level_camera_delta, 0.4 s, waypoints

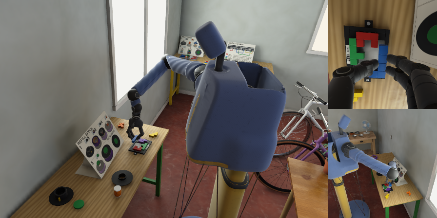R -167 1150 1530, -5 100 -1, -95 -5 30, 15, tips 0 -19 176, 15 18 178, -15 18 178. Base. Camera 1230, 2 50 86, 100 -5 0

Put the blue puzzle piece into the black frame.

R500518493502501496485t500513495i500490496m500489496 B500500501
